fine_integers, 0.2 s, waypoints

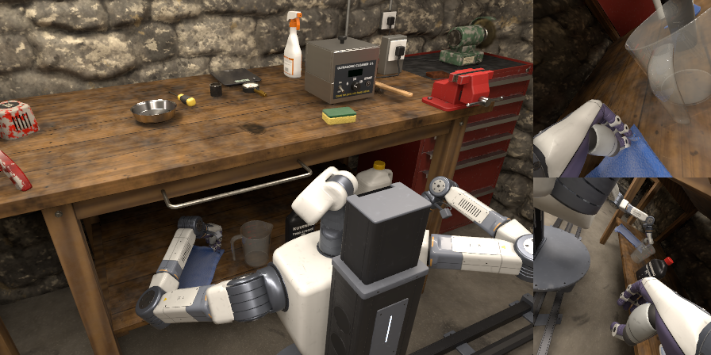R 198 -394 621, 0 -2 -100, 50 87 -1, 30, tips 15 24 125, 21 70 126, 4 69 125, -13 70 121, -28 72 109. L 617 152 461, 6 -7 -100, -64 76 -9, 0, tips 14 -37 126, 24 -49 125, 3 -50 126, -13 -47 122, -27 -49 109. Base. Camera -574 456 1477, 79 -35 -50, -41 -91 -2
19771,-39365,62052,8027,30303,-235,3023,1495,2428,12452,2081,6972,12577,418,6931,12548,-1259,6952,12129,-2798,7192,10934,61708,15160,46076,-10649,29190,-1313,0,1385,-3719,12577,2362,-4918,12537,301,-5042,12609,-1274,-4659,12157,-2709,-4904,10946,0,0,0

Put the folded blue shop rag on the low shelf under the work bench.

19770,-39367,62050,8027,30302,-234,3015,1492,2388,12451,2079,7043,12571,416,6926,12551,-1261,6947,12133,-2793,7177,10933,61642,15327,45381,-10625,29116,-1730,0,1748,-6451,11494,1972,-3667,12001,432,-4241,12215,-1273,-4651,12157,-2703,-4899,10946,1,2,2
